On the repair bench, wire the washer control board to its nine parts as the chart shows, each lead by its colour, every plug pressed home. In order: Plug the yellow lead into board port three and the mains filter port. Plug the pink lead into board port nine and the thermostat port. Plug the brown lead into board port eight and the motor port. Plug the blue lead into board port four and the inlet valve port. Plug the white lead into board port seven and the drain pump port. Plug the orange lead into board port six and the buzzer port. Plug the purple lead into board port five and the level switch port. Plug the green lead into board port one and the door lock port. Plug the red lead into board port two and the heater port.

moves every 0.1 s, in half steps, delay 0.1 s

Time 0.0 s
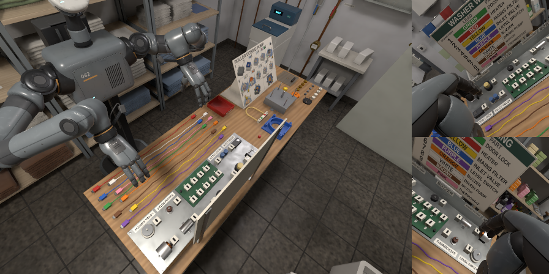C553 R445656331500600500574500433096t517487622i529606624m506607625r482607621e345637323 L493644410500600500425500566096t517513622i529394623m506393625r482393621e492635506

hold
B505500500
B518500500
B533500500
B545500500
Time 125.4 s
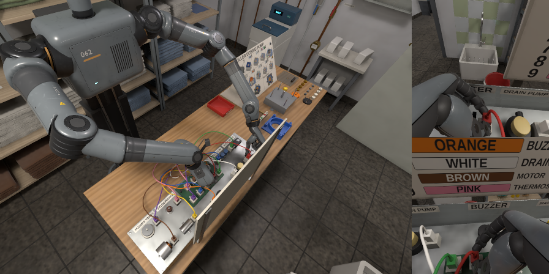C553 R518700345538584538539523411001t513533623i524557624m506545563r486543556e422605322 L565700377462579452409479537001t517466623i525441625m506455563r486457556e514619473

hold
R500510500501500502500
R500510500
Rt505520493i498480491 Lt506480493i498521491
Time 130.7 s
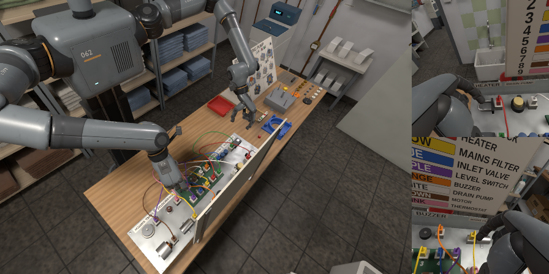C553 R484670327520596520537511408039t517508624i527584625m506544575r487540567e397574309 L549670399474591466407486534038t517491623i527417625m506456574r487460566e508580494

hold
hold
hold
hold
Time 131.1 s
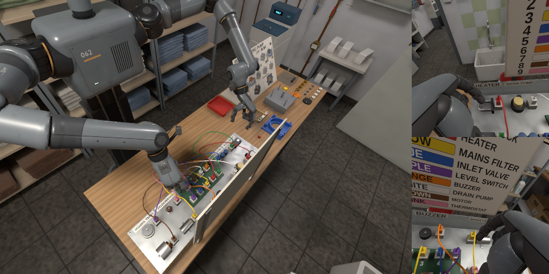C553 R484670327520596520537511408039t517508624i527584625m506544575r487540567e397574309 L549670399474591466407486534038t517491623i527417625m506456574r487460566e508580494

done
